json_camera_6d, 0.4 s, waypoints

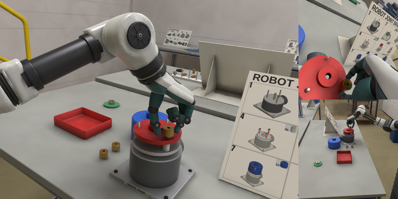R 41 65 528, -8 94 32, 92 -6 39, 17, tips 15 24 124, 15 70 125, 6 43 74, -10 41 65, -21 39 59. Base. Camera 387, 8 -94 -33
{"arm": {"position": [0.041, 0.065, 0.528], "rotation": [-0.384, -0.323, 0.865, 0.920, -0.055, 0.388], "gripper": 0.017, "thumb": [0.015, 0.024, 0.124], "index": [0.015, 0.070, 0.125], "middle": [0.006, 0.043, 0.074], "ring": [-0.010, 0.041, 0.065], "little": [-0.021, 0.039, 0.059]}, "base": [0.000, 0.000, 0.000]}

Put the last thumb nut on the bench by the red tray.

{"arm": {"position": [0.041, 0.066, 0.530], "rotation": [0.250, -0.293, 0.923, 0.965, 0.153, -0.213], "gripper": 0.018, "thumb": [0.015, 0.025, 0.124], "index": [0.015, 0.069, 0.125], "middle": [0.006, 0.044, 0.073], "ring": [-0.010, 0.041, 0.066], "little": [-0.021, 0.039, 0.060]}, "base": [0.000, 0.000, -0.001]}
